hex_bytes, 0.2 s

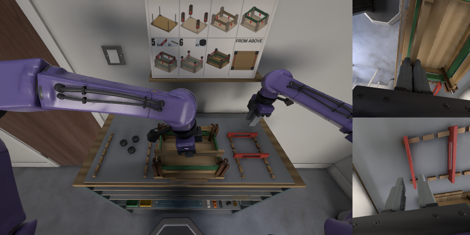R 354 449 405, 0 100 0, -1 0 -100, 26. L 44 396 215, 18 98 0, 1 0 100, 7. Base. Camera 591, 0 72 69, 100 0 0

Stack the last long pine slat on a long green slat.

800800800800800800B9E7DC7DF8B7800800800F2A800800800
